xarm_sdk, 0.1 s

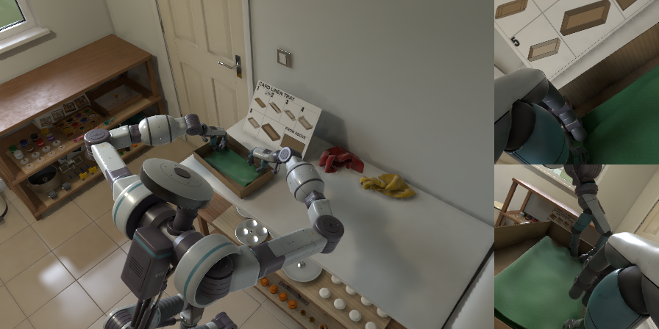R 725 243 838, -9 40 -91, -5 91 41, 29, tips 21 33 153, 30 83 155, 6 83 155. L 706 489 826, 4 0 -100, -99 10 -4, 9, tips 22 -44 152, 30 -72 154, 6 -73 154. Base. Camera -259 -816 2293, 47 53 -71, 71 -70 -6
right.set_servo_cartesian([724.6, 242.5, 838.3, 156.0, -3.5, -175.1])
right.set_gripper_position(209)
right.move_thumb(21.3, 33.4, 153.1)
right.move_index(29.8, 82.8, 154.6)
right.move_middle(5.9, 83.3, 154.6)
left.set_servo_cartesian([706.1, 489.4, 825.7, -177.9, 0.0, -95.5])
left.set_gripper_position(61)
left.move_thumb(21.9, -43.9, 152.1)
left.move_index(29.9, -72.3, 153.7)
left.move_middle(6.0, -73.4, 153.8)
base.move(0.0, 0.0, 0.0)

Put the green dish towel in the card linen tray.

right.set_servo_cartesian([724.7, 242.7, 838.2, 156.1, -3.5, -175.1])
right.set_gripper_position(211)
right.move_thumb(21.4, 33.1, 153.2)
right.move_index(29.7, 82.6, 154.6)
right.move_middle(5.9, 83.4, 154.5)
left.set_servo_cartesian([703.3, 489.8, 824.7, -177.9, 0.0, -95.5])
left.set_gripper_position(0)
left.move_thumb(22.9, -56.9, 148.1)
left.move_index(29.9, -65.1, 151.4)
left.move_middle(6.0, -69.2, 152.6)
